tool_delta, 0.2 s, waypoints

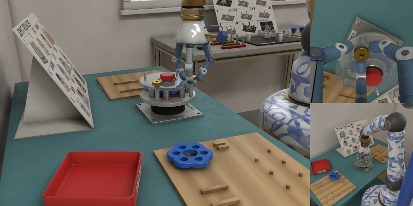R 90 250 844, -1 100 0, -96 -1 -29, 30, tips 0 -23 147, 20 10 146, -21 11 146. Base. Camera 361, -1 36 93, 100 3 0

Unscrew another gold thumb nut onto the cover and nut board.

R500500500500500560502t500499500i500500500m499501500
